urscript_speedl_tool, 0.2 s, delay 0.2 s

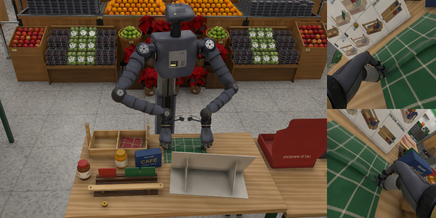R 57 1215 1363, 0 100 0, 4 0 -100, 0, tips 15 38 126, 24 49 125, 6 50 127, -10 40 66, -21 39 59. L 280 1215 1371, 0 100 0, -3 0 100, 0, tips 15 -38 126, 24 -48 125, 6 -49 126, -10 -40 65, -21 -39 58. Base. Camera 1231, 1 56 83, 100 -2 0

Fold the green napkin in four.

speedl(in_tool([0.000, 0.000, -0.013, 0.00, 0.00, 0.00]), a=5) # right
rq_move(255) # right
set_thumb([-0.001, 0.005, -0.002]) # right
set_index([0.000, 0.000, 0.000]) # right
set_middle([0.000, 0.000, 0.000]) # right
set_ring([0.000, 0.003, -0.008]) # right
set_little([0.005, 0.000, -0.001]) # right
speedl(in_tool([0.001, 0.002, -0.005, 0.00, 0.00, 0.00]), a=5) # left
rq_move(255) # left
set_thumb([0.000, 0.000, 0.000]) # left
set_index([0.000, 0.000, 0.000]) # left
set_middle([0.000, 0.000, 0.000]) # left
set_ring([0.000, 0.000, -0.005]) # left
set_little([0.000, 0.000, 0.000]) # left
set_base([0.000, 0.000, 0.00])
